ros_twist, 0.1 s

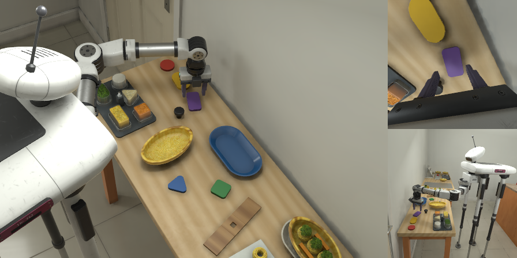R 770 83 61, -1 0 -100, 83 -56 -1, 63. Base. Camera -113 -763 1418, 45 42 -79, 73 -69 5

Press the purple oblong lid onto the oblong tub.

twist: {linear: {x: 0.000, y: -0.007, z: -0.109}, angular: {x: 0.00, y: 0.00, z: 0.00}}
gripper: {position: 0.069}
cmd_vel: {linear: {x: 0.000, y: 0.000}, angular: {z: 0.00}}
